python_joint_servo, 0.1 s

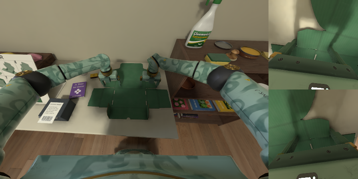R joints 84 19 -95 68 -125 87 27, 567 -104 797, 0 5 -100, -2 -100 -5, 107. L joints 80 26 -88 70 104 -91 -109, 573 164 796, 0 -5 -100, -2 -100 5, 106. Torso joints 289. Base. Head 0 54. Camera 159 0 1314, 58 0 -81, 0 -100 0
right.servo_j([1.458, 0.324, -1.654, 1.194, -2.175, 1.524, 0.474])
right.gripper.move(0.107)
left.servo_j([1.393, 0.456, -1.530, 1.226, 1.822, -1.591, -1.902])
left.gripper.move(0.106)
torso.move(0.289)
base.move(0.000, 0.000, 0.000)
head.move(0.002, 0.948)

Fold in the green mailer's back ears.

right.servo_j([1.460, 0.365, -1.605, 1.234, -2.131, 1.505, 0.454])
right.gripper.move(0.105)
left.servo_j([1.396, 0.492, -1.489, 1.257, 1.866, -1.577, -1.934])
left.gripper.move(0.105)
head.move(0.004, 0.947)
